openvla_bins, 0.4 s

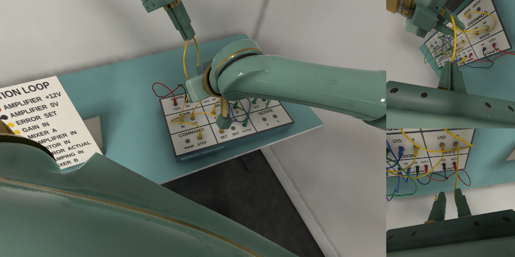R 11 -108 461, -30 -10 95, -88 41 -24, 21. L -13 -222 396, 46 54 71, -76 -17 63, 3. Base. Head 26 60. Camera 607, 0 -50 -87

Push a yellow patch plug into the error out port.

153 87 119 124 117 105 48 128 128 128 128 128 128 0 128 128 128 128 128
